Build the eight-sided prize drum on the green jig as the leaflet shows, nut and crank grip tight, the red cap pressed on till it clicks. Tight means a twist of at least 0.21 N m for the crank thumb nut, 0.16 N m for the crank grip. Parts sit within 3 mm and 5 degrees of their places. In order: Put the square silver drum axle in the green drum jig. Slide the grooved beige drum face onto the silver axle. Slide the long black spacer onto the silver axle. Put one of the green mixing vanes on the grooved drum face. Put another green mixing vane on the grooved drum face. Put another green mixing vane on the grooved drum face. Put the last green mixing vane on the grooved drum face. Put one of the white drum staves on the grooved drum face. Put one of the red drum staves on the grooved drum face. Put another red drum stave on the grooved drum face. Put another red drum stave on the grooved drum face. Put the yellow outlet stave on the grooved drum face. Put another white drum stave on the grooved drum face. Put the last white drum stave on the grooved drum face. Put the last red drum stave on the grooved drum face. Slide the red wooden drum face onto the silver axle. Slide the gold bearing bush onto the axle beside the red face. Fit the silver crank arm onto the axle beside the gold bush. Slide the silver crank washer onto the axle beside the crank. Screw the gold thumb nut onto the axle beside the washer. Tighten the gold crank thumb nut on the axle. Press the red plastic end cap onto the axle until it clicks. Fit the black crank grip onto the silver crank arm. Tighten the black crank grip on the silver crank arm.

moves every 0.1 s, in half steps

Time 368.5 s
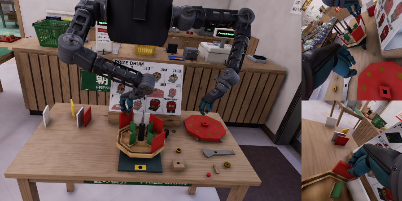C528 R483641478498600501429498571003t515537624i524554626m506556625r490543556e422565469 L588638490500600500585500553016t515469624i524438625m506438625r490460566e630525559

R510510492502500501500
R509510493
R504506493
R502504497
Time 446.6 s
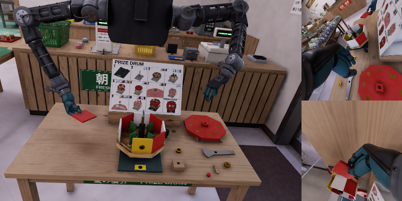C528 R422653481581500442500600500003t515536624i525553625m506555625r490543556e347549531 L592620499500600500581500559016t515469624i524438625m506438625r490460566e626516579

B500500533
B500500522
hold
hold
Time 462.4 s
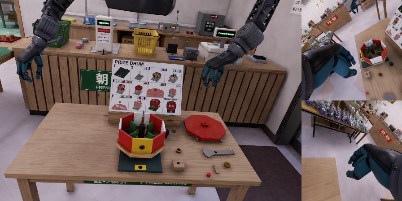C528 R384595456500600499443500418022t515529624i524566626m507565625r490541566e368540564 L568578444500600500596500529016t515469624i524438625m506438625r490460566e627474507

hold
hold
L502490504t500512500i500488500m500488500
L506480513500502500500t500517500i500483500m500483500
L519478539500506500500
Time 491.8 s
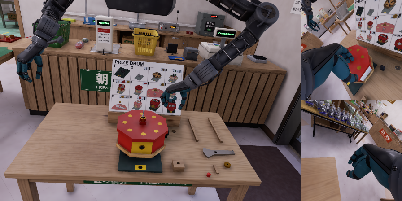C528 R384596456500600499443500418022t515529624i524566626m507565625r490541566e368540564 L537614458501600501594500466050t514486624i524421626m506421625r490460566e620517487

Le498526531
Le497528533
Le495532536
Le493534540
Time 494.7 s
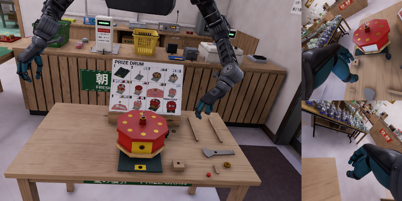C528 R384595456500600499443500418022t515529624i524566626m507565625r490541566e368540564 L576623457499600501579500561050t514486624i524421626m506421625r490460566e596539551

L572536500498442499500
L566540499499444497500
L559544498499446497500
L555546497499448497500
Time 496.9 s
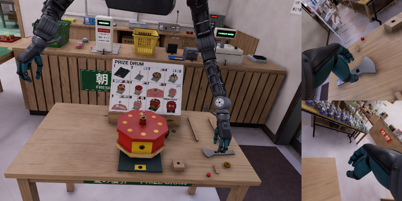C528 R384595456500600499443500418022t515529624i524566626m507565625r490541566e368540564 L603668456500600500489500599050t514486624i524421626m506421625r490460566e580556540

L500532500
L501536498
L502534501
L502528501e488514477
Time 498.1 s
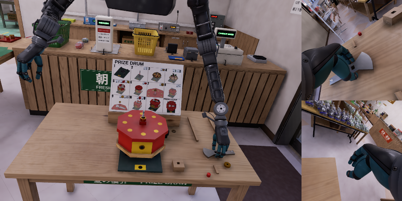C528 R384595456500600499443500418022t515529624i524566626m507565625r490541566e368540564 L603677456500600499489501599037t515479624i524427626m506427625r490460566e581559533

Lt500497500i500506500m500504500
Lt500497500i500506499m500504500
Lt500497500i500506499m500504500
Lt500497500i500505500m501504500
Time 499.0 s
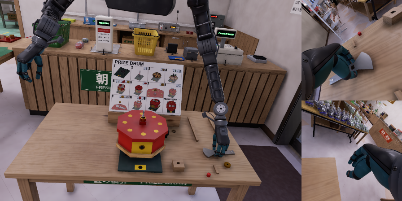C528 R384595456500600499443500418022t515529624i524566626m507565625r490541566e368540564 L603677456500600500489500599026t515474624i523432625m506432625r490460564e581559533

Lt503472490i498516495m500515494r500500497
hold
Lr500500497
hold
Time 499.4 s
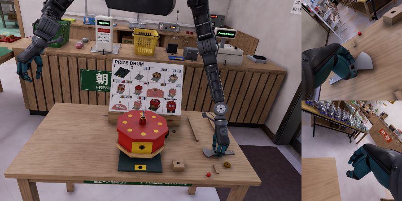C528 R384595456500600499443500418022t515529624i524566626m507565625r490541566e368540564 L603677456500600500489500599026t515474624i523433625m507433625r490460560e581559533

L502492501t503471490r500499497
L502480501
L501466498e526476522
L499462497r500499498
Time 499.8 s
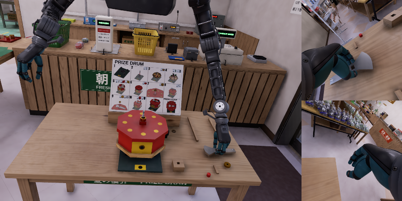C528 R384595456500600499443500418022t515529624i524566626m507565625r490541566e368540564 L603673456500600500489500599026t515474624i523433625m507433625r490459557e585556535

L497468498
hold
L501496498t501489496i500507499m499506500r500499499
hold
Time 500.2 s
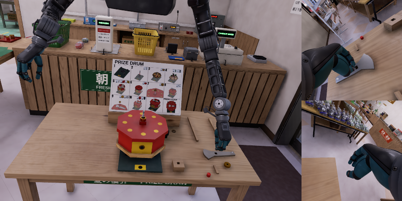C528 R384595456500600499443500418022t515529624i524566626m507565625r490541566e368540564 L603670456500600500489500599000t517452618i523444623m506447621r490457556e583555539

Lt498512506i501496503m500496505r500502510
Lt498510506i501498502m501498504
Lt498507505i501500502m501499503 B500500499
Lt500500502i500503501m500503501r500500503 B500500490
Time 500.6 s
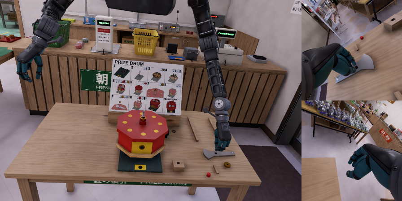C528 R384595456500600499443500418022t515529624i524566626m507565625r490541566e368540564 L603670456500600500489500599003t515461624i524442625m506445625r490460565e583555538

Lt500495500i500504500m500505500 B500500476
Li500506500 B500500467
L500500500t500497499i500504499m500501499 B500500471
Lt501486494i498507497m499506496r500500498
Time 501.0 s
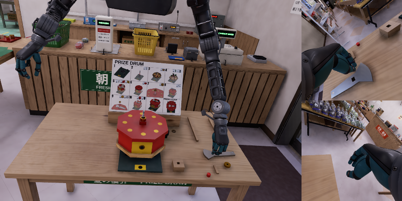C528 R378595465500600499437500423022t515529624i524566626m507565625r490541566e371540573 L596670447500600500497500600000t515458624i524448625m506448625r490460566e583555531

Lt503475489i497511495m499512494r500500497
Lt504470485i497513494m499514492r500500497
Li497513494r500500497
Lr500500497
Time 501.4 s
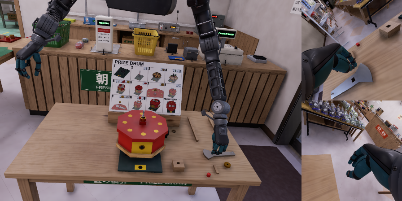C528 R378595465500600499437500422022t515529624i524566626m507565625r490541566e371540573 L597670448500600500497500600000t516450622i525449625m505453623r490460563e583555531

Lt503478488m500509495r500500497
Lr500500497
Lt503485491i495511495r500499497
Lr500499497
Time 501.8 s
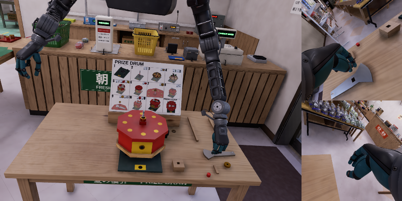C528 R378595465500600499437500422022t515529624i524566626m507565625r490541566e371540573 L597670448500600500497500600000t515444619i524449624m505459619r490459558e583555531

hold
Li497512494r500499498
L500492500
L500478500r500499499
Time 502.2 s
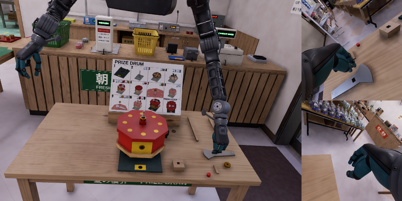C528 R378595464500600499437500422022t515529624i524566626m507565625r490541566e371540573 L597669447500600500497500600000t515444619i523449624m505459619r490458556e583555531

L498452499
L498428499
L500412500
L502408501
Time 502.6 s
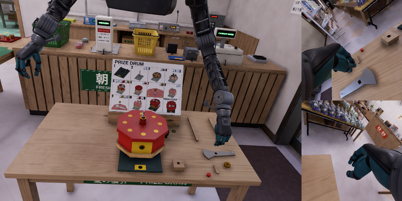C528 R378595465500600499437500422022t515529624i524566626m507565625r490541566e371540573 L596654448500600500497500600000t515444619i523449624m505459619r490457556e579553541

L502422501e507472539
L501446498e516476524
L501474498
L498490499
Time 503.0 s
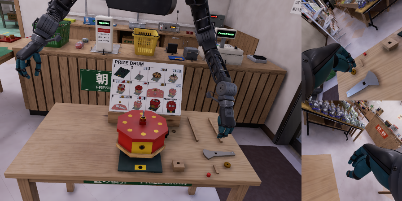C528 R378596465500600499437500422022t515529624i524566626m507565625r490541566e371540573 L597644448500600500497500600000t515444619i523449624m505459619r490457556e580549547

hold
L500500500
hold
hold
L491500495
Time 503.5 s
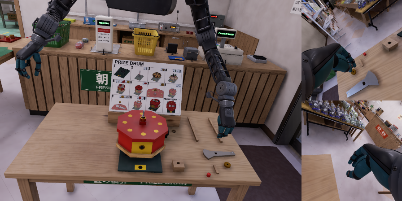C528 R378595465500600499437500422022t515529624i524566626m507565625r490541566e371540573 L596644448500600500497500600000t515444619i523449624m505459619r490457556e580549547

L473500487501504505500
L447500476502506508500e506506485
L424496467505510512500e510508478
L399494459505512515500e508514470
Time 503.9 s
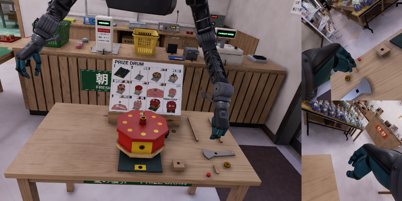C528 R378596465500600499437500422022t515529624i524566626m507565625r490541566e371540573 L584644443494600502502498600000t515444619i523449624m505459619r490457556e580550544

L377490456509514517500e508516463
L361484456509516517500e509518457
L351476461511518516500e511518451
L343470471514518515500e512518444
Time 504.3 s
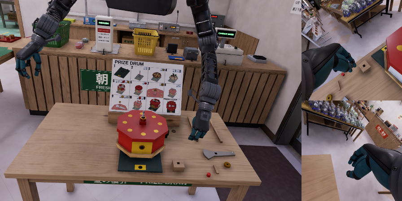C528 R378596465500600499437500422022t515529624i524566626m507565625r490541566e371540573 L556640434484598511514492599000t515444619i523449624m505459619r490457556e582554536

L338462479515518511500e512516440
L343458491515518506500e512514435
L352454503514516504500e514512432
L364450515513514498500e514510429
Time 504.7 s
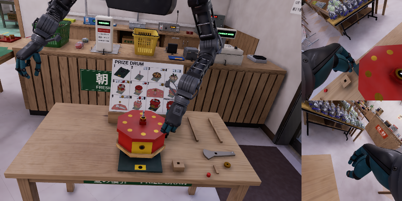C528 R378596464500600499437500422022t515529624i524566626m507565625r490541566e371540573 L525631434482596522526483595000t515444619i523449624m505459619r490457556e584557524

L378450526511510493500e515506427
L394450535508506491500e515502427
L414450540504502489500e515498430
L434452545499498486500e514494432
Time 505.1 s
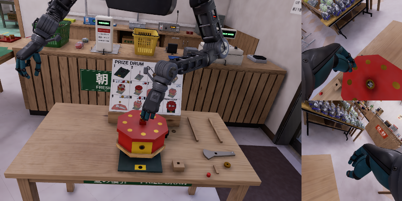C528 R378596465500600499437500422022t515529624i524566626m507565625r490541566e371540573 L505621441491596527527477593000t515444619i523449624m505459619r490457556e587558509

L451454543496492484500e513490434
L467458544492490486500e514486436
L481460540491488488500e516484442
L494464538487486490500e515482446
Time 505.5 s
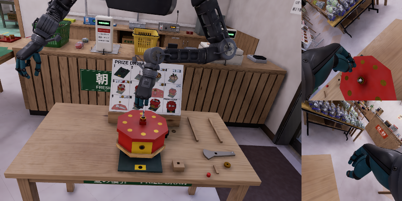C528 R378596465500600499437500422022t515529624i524566626m507565625r490541566e371540573 L499613449499598520517480597000t515444619i523449624m505459619r490457556e590555497

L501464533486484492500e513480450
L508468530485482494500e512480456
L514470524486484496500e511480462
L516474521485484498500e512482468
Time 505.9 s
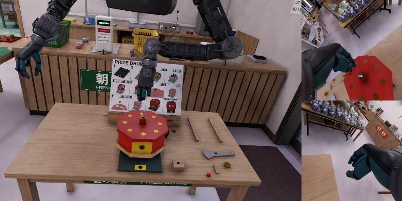C528 R378596465500600499437500422022t515529624i524566626m507565625r490541566e371540573 L501606455500600509505491599000t515444619i523449624m505459619r490457556e593551488

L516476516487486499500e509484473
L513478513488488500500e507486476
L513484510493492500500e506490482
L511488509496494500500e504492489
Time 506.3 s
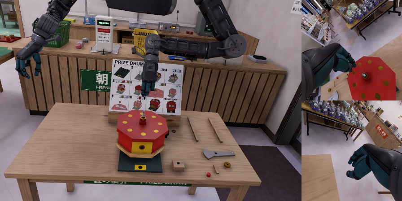C528 R378596465500600499437500422022t515529624i524566626m507565625r490541566e371540573 L504603457500600502497498600000t515444619i523449624m505459619r490457556e595548483

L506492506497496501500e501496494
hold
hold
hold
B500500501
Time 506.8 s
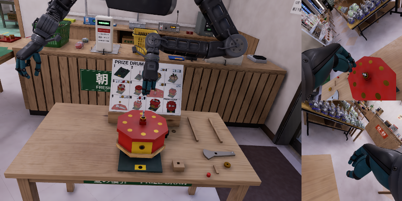C528 R378595465500600499437500422022t515529624i524566626m507565625r490541566e371540573 L505602457499600501496499600000t515444619i523449624m505459619r490457556e595548482

B500500509
B500500526
B500500545
B500500558
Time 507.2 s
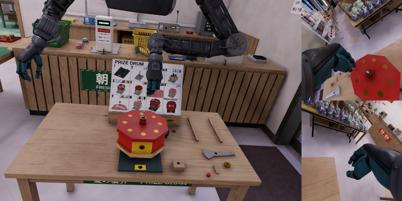C528 R385595455500600499444500417022t515529624i524566626m507565625r490541566e369540565 L511602459499600501487499599000t515444619i523449624m505459619r490457556e598548489

B500500561
B500500554
B500500539
B500500519
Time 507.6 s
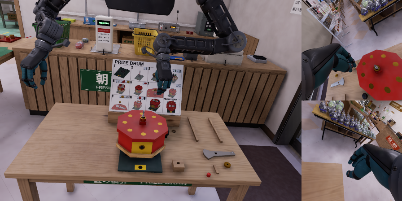C528 R396596442500600500456500410022t515529624i524566626m507565625r490541566e365540547 L521602463499600501474499597000t515444619i523449624m505459619r490457556e604548507

hold
hold
hold
hold
hold
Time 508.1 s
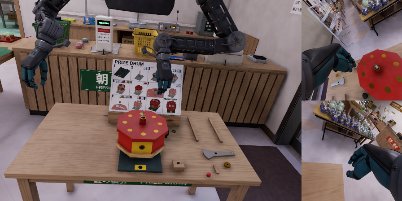C528 R396595442500600499456500410022t515529624i524566626m507565625r490541566e365540546 L521602463499600501474499597000t515444619i523449624m505459619r490457556e604548507

L500492500t503488493i498509496m500500501r500500501
L500486500t502507501i500496500m501486505r500501504
L500488500t501526505i502480502m501470507r500502508
Lt500541506i501474502m501466507r500502508
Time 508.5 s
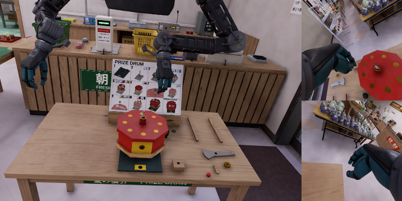C528 R396595442500600499456500410022t515529624i524566626m507565625r490541566e365540546 L521600463499600501474499597000t517449619i524439625m505450619r490459562e604548507

Lt500540507i501481501
Lt498525502i499488500m501482502r500500503
hold
Li499496500m500496500
